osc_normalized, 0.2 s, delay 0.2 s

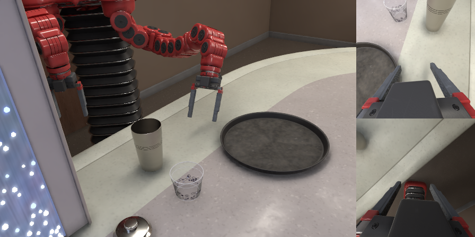R 628 46 149, 0 0 -100, 0 -100 0, 80. L 604 482 85, 49 -25 -83, -44 -90 0, 80. Camera 1526 416 626, -86 -2 -51, 2 100 -7

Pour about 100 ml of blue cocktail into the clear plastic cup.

[0.000, 0.001, 0.000, 0.000, 0.000, 0.000, -1.00, 0.092, -0.190, -0.095, -0.094, -0.120, -0.106, -1.00]
